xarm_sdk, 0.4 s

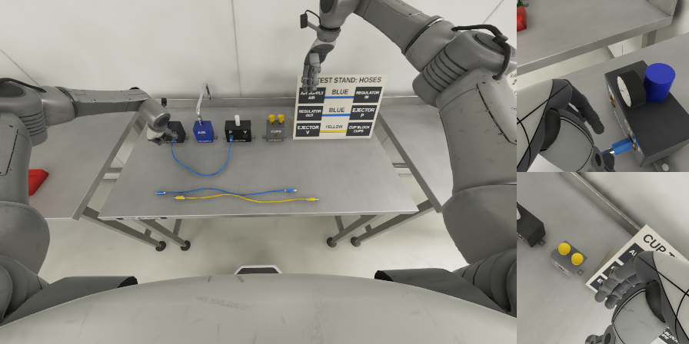R 726 -200 1166, -52 -2 -86, 86 4 -52, 43, tips 14 21 134, 25 80 135, 7 80 135, -11 81 131. L 742 415 909, 36 -23 -91, 0 -97 24, 15, tips 16 -29 122, 18 -73 124, 7 -47 80, -11 -44 71. Base. Camera 130 -1 1507, 56 -1 -83, -2 -100 0
right.set_servo_cartesian([725.7, -200.3, 1165.6, -148.9, -0.3, 92.6])
right.set_gripper_position(350)
right.move_thumb(13.8, 21.2, 134.0)
right.move_index(25.3, 79.8, 135.3)
right.move_middle(6.7, 80.2, 134.9)
right.move_ring(-11.2, 80.5, 131.0)
left.set_servo_cartesian([742.3, 415.5, 909.4, 165.0, -20.3, 5.2])
left.set_gripper_position(121)
left.move_thumb(16.1, -28.9, 122.0)
left.move_index(17.9, -72.8, 123.7)
left.move_middle(7.1, -46.9, 80.0)
left.move_ring(-10.7, -43.5, 71.0)
base.move(0.0, 0.0, 0.0)

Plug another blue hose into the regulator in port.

right.set_servo_cartesian([725.3, -200.2, 1165.9, -148.9, -0.3, 92.6])
right.move_thumb(13.4, 20.9, 133.9)
right.move_index(25.3, 79.3, 135.4)
right.move_middle(6.8, 79.5, 135.0)
right.move_ring(-11.1, 80.0, 131.3)
left.set_servo_cartesian([689.8, 411.7, 963.0, 165.9, -20.2, 13.7])
left.move_thumb(16.4, -28.3, 122.1)
left.move_index(17.6, -73.0, 123.8)
left.move_middle(7.1, -46.9, 80.1)
left.move_ring(-11.0, -43.8, 71.0)
